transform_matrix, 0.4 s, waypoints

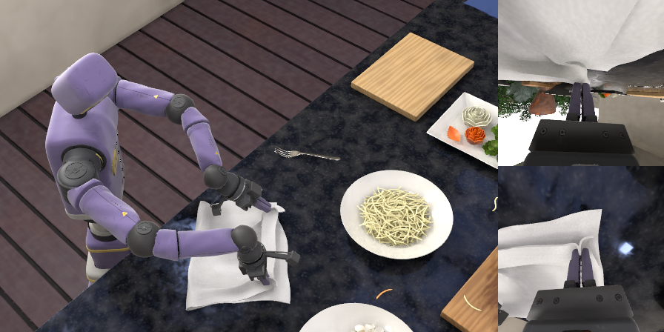R 476 -334 50, 24 -2 -97, -8 -100 0, 2. L 488 -108 47, 70 -6 -71, 8 100 0, 2. Camera 503 -1168 1440, -3 66 -75, 100 -3 -6
right matrix: 0.968 -0.079 0.237 0.476 -0.076 -0.997 -0.019 -0.334 0.238 0.001 -0.971 0.050; gripper: 0.002
left matrix: -0.708 0.083 0.702 0.488 0.058 0.997 -0.059 -0.108 -0.704 -0.001 -0.710 0.047; gripper: 0.002

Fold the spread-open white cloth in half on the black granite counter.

right matrix: 0.971 -0.038 0.236 0.492 -0.037 -0.999 -0.010 -0.332 0.237 0.001 -0.972 0.032; gripper: 0.000
left matrix: -0.711 0.043 0.702 0.489 0.029 0.999 -0.031 -0.108 -0.703 -0.002 -0.711 0.029; gripper: 0.004
